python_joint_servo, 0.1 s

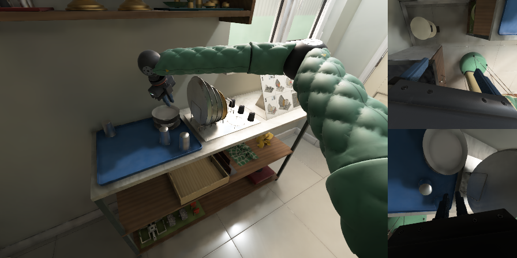R joints 102 27 -97 101 -101 96 32, 806 -40 220, 28 -27 -92, 59 -71 39, 15. L joints 92 97 -68 132 -74 108 -143, 444 529 309, 0 0 -100, 0 -100 0, 110. Torso joints 639. Base. Camera 145 -13 571, 77 -17 -62, -21 -98 0
right.servo_j([1.775, 0.469, -1.700, 1.764, -1.762, 1.681, 0.565])
right.gripper.move(0.015)
left.servo_j([1.604, 1.695, -1.188, 2.304, -1.293, 1.877, -2.490])
left.gripper.move(0.110)
torso.move(0.639)
base.move(0.000, 0.000, 0.000)

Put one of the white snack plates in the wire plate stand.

right.servo_j([1.778, 0.378, -1.770, 1.746, -1.890, 1.691, 0.564])
